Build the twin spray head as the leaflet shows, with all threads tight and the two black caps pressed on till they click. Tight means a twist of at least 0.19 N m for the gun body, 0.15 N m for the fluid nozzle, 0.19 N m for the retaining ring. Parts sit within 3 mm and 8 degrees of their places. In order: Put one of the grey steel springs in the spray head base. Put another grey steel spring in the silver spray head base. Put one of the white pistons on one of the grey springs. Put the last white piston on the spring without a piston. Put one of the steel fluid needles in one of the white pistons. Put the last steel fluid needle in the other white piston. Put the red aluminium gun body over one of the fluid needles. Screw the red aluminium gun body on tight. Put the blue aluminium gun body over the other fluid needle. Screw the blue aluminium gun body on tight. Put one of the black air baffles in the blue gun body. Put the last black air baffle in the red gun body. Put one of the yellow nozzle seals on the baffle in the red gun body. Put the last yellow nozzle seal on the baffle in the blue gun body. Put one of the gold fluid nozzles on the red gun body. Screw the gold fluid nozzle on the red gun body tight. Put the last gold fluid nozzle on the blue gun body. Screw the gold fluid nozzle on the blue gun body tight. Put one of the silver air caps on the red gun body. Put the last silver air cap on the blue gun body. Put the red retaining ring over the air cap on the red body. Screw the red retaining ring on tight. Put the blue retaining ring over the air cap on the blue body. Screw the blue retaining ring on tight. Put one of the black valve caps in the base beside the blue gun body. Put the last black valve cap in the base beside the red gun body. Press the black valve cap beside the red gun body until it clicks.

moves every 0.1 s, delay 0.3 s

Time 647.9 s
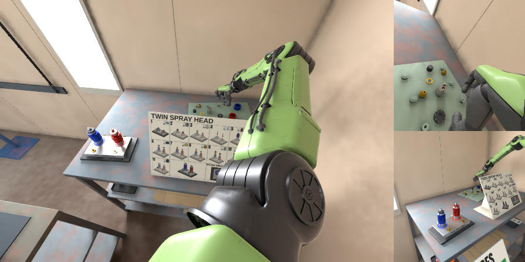C550 R537643420501600500445501584027t516518607i516576608m506544574r490540566e559549344 E448550

R500517502e500522500
R500511501e500515500
R500505500e501507500
hold
hold
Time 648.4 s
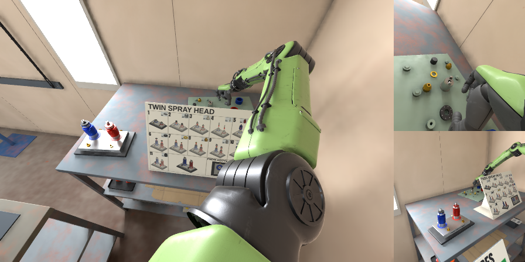C550 R537641421500600499445501583027t516518607i516576608m506544574r490540566e559549344 E448550

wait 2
R500500500
R500499501
hold
R500499500
hold
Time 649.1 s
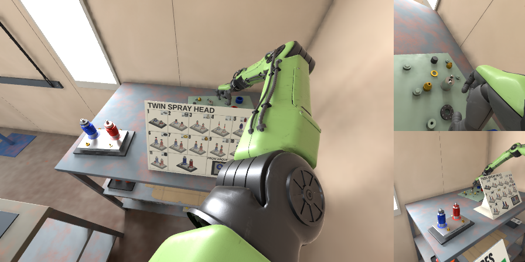C550 R537641421500600499445501583027t516518607i516576608m506544574r490540566e559550344 E448550

hold
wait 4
R500502499
R500509499e501509500
R500517500e501518500
R500524501e500523500
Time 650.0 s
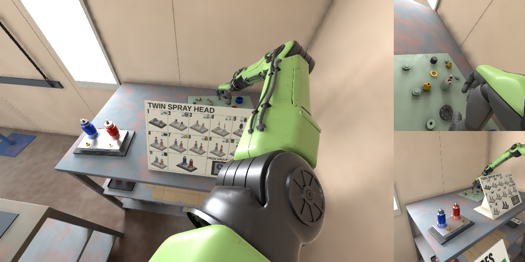C550 R537641421500600499445501583027t516518607i516576608m506544574r490540566e559550344 E448550

R500527501e500524500
R500528500e501524500
R500524500e501523500
R500517501e500521500
Re500512500
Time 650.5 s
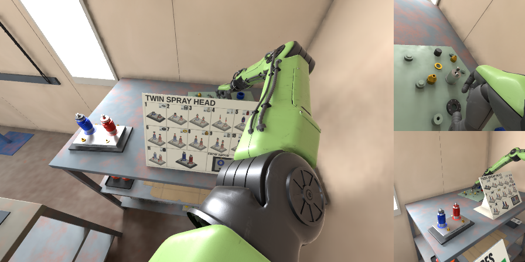C550 R537642421501600499445501584027t516518607i516576608m506544574r490540566e559549344 E448550

hold
R500501499
hold
hold
Rt501505500i500495501
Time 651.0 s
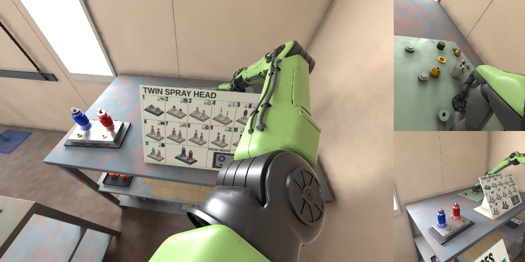C550 R537641421500600499445501583026t516518607i516576607m506544574r490540566e559550344 E448550

hold
hold
Ri500495500
Ri501495500
Rt500498500i501495500
Rt500499500i500500501
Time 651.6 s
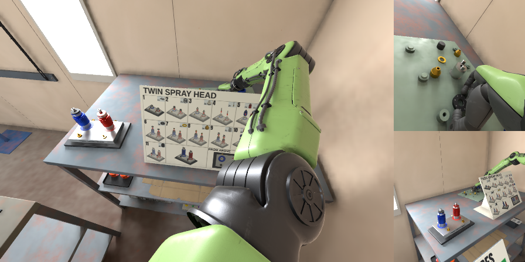C550 R537641421500600499445501583020t517523607i517572608m506544574r490540566e560550344 E448550

R500498500t500502499i500499499m500500499r500500499
R500492500t500505499i500498499m500500497r500500497e500492500
R500483500t500504499e500484500
R499476499m500500497r500500497e500478500
R499476499t500502500m500500497r500500497e501476500
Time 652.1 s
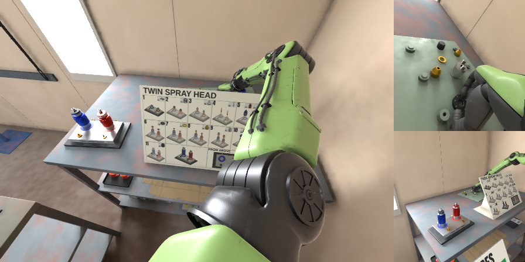C550 R537641421500600499445501583018t517522606i517568608m506544574r490540566e559550344 E448550

R500481499m500500497r500501498e501481500
R500489499e501489500
R500497500i500497500e501497500
hold
hold
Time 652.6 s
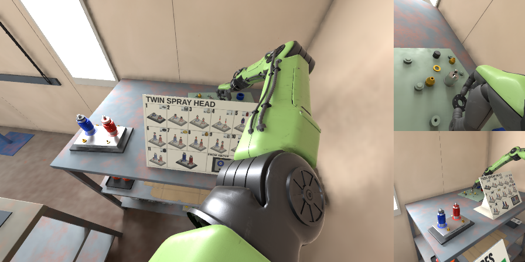C550 R537641421500600499445501583016t517524607i517568607m506544569r490540561e559549344 E448550

hold
hold
R500498499
R500494500
R500489500e500490500
R500484499e501485500
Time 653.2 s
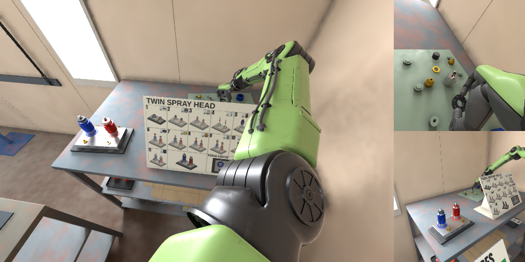C550 R537641421500600499445501583016t517524607i517567608m506544568r490541561e559550344 E448550

R500480499e501480500
R500476499t500502499e501478500
R500472499r500501499e500477500
R499471499i500496499e500476500
R499472499e500477500
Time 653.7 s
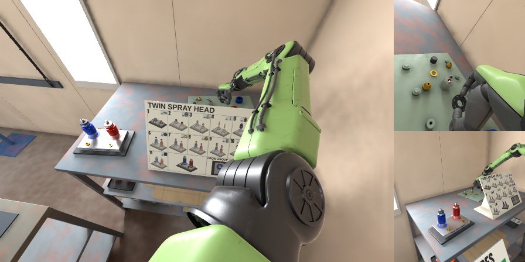C550 R537641421500600499445501583016t517524607i517567608m506544568r490541561e559550344 E448550

R500474498i501496498m500500499e500477500
R500474498e500477500
R500475498e500477500
R500475498e500477500
R500475498r500500499e501477500
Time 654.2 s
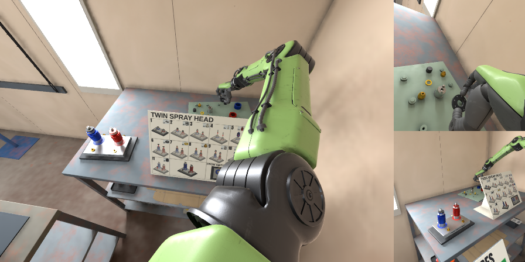C550 R537640422499600499444501583016t517524607i517567608m506544568r490542560e559550344 E448550

R500475498e501477500
R500475498e500477500
R500474498t500503498e500477500
R500474498m500500499e500477500
R500475498e500477500
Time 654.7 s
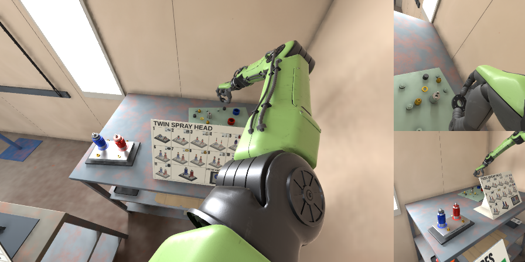C550 R537640422499600499444501583016t517524607i517567608m506544567r490542559e559548344 E448550

R500475498e500477500
R500474498e500477500
R500475498e500477500
R499475498e500477500
R499475498m500501499r500500499e500477500
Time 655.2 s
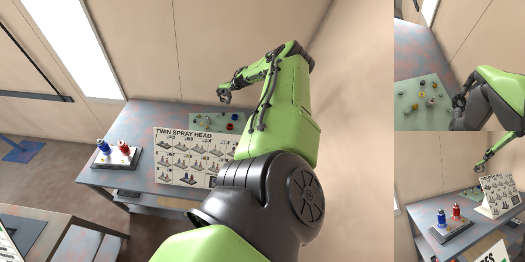C550 R537640422499600499444501583016t517525607i517568608m506544566r490542559e559550344 E448550

R500476498i501495498e501477500
R500480498t500503499e501478500
R500485498e501482500
R500491499e501490500
Rr500501499
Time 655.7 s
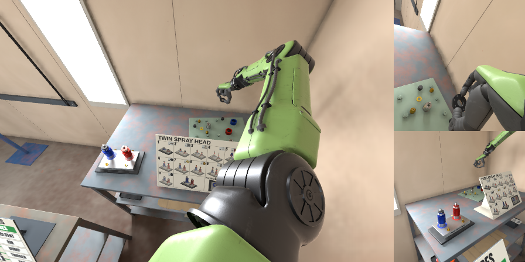C550 R537640422499600499444501583016t517525607i517568608m506545565r490542558e559550344 E448550

Rm500500499
hold
R499499500
hold
hold
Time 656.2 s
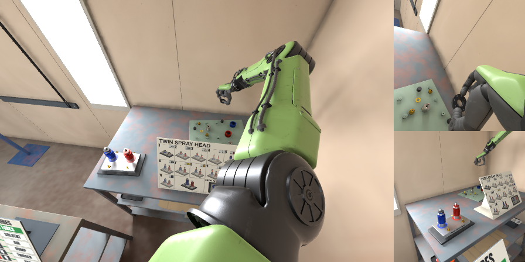C550 R537641421500600499445501583016t517525607i518568608m506545565r490543557e560550344 E448550

B500500507
B500500518
B500500531
R497499500 B500500542
B500500553
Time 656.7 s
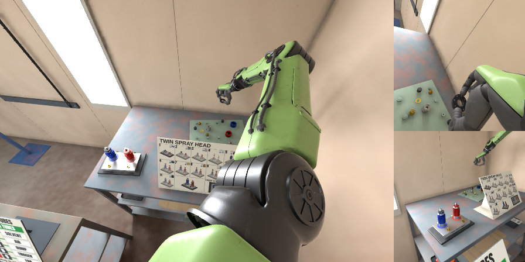C550 R537641421500600499445501583016t517525607i518568608m506545564r490543557e560550344 E448550

R497499500 B500500562
B500500570
B500500575
R499499499 B500500580
B500500581
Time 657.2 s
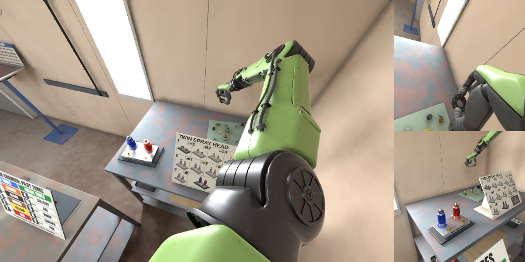C550 R537641421500600499445501583016t517525607i518568608m506545564r490543557e562550343 E448550

B500500582
R499500499 B500500580
B500500577
B500500571
R501499500 B500500563
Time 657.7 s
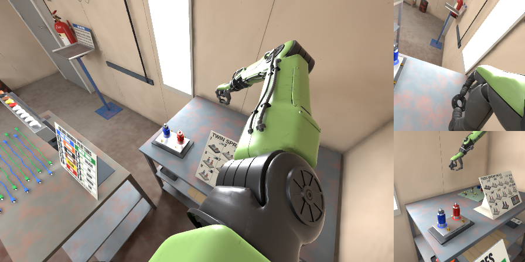C550 R537641421500600499445501583016t517525607i518568608m506545564r490543557e563550342 E448550

B500500554
R502500499 B500500544
R502500499 B500500533
B500500521
R502500500
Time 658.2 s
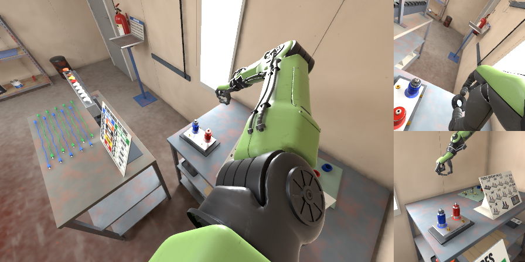C550 R537641421500600499445501583016t517525607i518568608m506545564r490543557e561550343 E448550

R502500500
hold
hold
hold
hold
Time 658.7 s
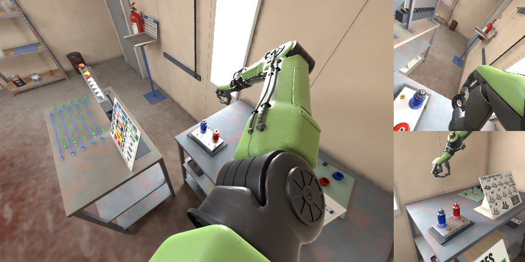C550 R537641421500600499445501583016t517525607i518568608m506545564r490543557e559550344 E448550

R499503497
R499507493
R498512489500499500500
R496514486500498500500
R494517483500498500500
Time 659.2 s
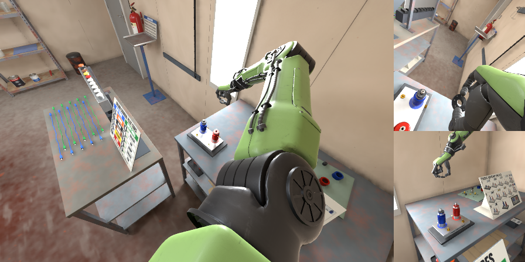C550 R537642420500600499445501583016t517525607i518568608m506545564r490543557e560550344 E448550

R493519480500498500500
R492520477500498500500
R491519476500498500500
R492516478500498500500
R493513481
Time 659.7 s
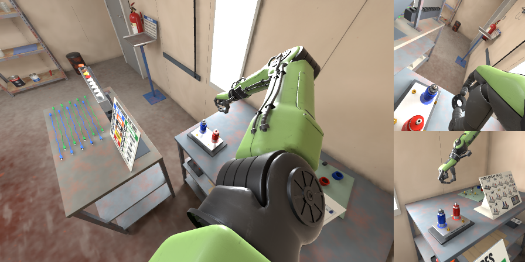C550 R535651412500600499442501582016t517525607i518568608m506545564r490543557e563552342 E448550

R495510485500499501500
R496506490
R498503495500499500500
hold
hold
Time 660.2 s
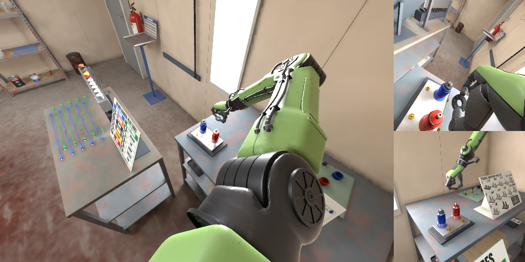C550 R531658402500600499440500580016t517525607i518568608m506545564r490543557e567555340 E448550

hold
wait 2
R500504500e500505500
R499512500e500513500
R499521500e500520500
R499527500e500524500
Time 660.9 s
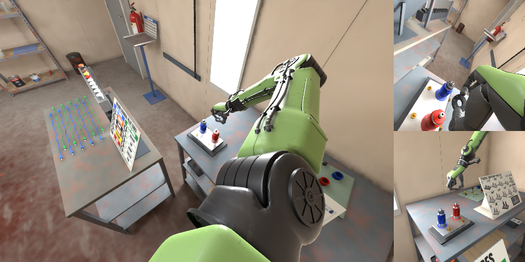C550 R531658401500600499440501580016t517525607i518568608m506545564r490543557e568555340 E448550

R500530500e501525499
R500528501e501524499
R499525502e500523500
R498520502e498521501
hold
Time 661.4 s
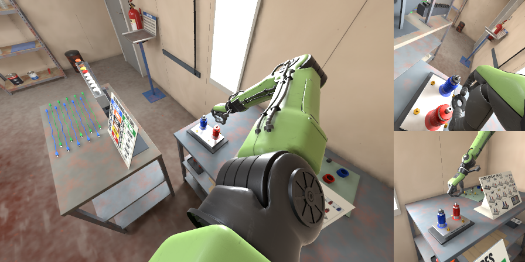C550 R531659401501600500440501580016t517525607i518568608m506545564r490543557e568554339 E448550

R499503501
hold
hold
hold
R501501500
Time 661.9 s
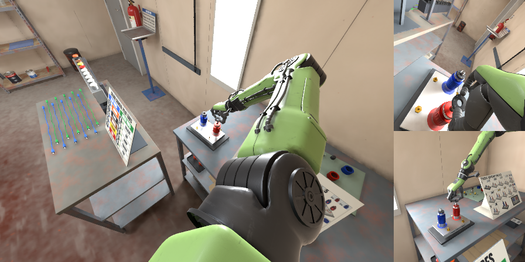C550 R531658401500600499440501580016t517525607i518568608m506545564r490543557e568555339 E448550

hold
hold
hold
R500502500
R500506500e500506500
